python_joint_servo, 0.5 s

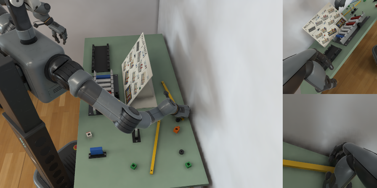R joints 11 71 -50 83 14 -23 116, 563 -482 791, 27 30 -92, 70 -71 -2, 15, tips 17 23 107, 26 67 109, 6 44 75, -13 40 66. L joints 47 113 -74 114 146 -41 -79, 408 416 953, 1 -1 -100, -50 86 -1, 14, tips 17 -25 124, 25 -67 125, 6 -44 75, -13 -41 66. Torso joints 714. Base. Camera -292 -929 1932, 52 46 -72, 67 -74 1
right.servo_j([0.192, 1.235, -0.879, 1.457, 0.237, -0.407, 2.023])
right.gripper.move(0.015)
right.move_thumb(0.017, 0.023, 0.107)
right.move_index(0.026, 0.067, 0.109)
right.move_middle(0.006, 0.044, 0.075)
right.move_ring(-0.013, 0.040, 0.066)
left.servo_j([0.813, 1.979, -1.297, 1.990, 2.544, -0.709, -1.378])
left.gripper.move(0.014)
left.move_thumb(0.017, -0.025, 0.124)
left.move_index(0.025, -0.067, 0.125)
left.move_middle(0.006, -0.044, 0.075)
left.move_ring(-0.013, -0.041, 0.066)
torso.move(0.714)
base.move(0.000, 0.000, 0.000)

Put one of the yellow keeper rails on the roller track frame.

right.servo_j([0.337, 1.108, -0.952, 1.456, 0.240, -0.545, 1.988])
right.gripper.move(0.013)
right.move_thumb(0.018, 0.026, 0.107)
right.move_index(0.026, 0.066, 0.109)
right.move_middle(0.006, 0.044, 0.074)
left.servo_j([0.813, 1.979, -1.297, 1.991, 2.545, -0.708, -1.379])
left.move_index(0.025, -0.068, 0.125)
